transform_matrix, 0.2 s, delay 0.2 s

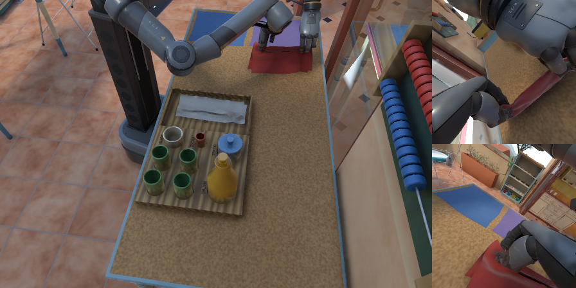R 511 63 83, -11 -4 -99, -25 97 -1, 0, tips 22 39 123, 24 55 123, 6 50 120, -13 40 67. L 668 106 90, 11 3 -99, -26 97 0, 0, tips 23 -39 124, 24 -55 123, 6 -49 120, -13 -40 67. Base. Camera 736 -952 836, -22 54 -81, 92 39 0
right matrix: -0.960 -0.255 -0.115 0.511 -0.252 0.967 -0.037 0.063 0.120 -0.007 -0.993 0.083; gripper: 0.000; thumb: 0.022 0.039 0.123; index: 0.024 0.055 0.123; middle: 0.006 0.050 0.120; ring: -0.013 0.040 0.067
left matrix: -0.959 -0.260 0.115 0.668 -0.258 0.966 0.035 0.106 -0.120 0.004 -0.993 0.090; gripper: 0.000; thumb: 0.023 -0.039 0.124; index: 0.024 -0.055 0.123; middle: 0.006 -0.049 0.120; ring: -0.013 -0.040 0.067
base: 0.000 0.000 0.000

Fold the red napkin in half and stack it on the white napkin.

right matrix: -0.950 -0.255 -0.183 0.510 -0.248 0.967 -0.058 0.030 0.192 -0.010 -0.981 0.114; thumb: 0.022 0.044 0.122; index: 0.024 0.050 0.121; middle: 0.006 0.049 0.120
left matrix: -0.948 -0.261 0.183 0.666 -0.255 0.965 0.055 0.071 -0.191 0.006 -0.982 0.123; thumb: 0.023 -0.044 0.122; index: 0.023 -0.049 0.121; middle: 0.006 -0.050 0.120
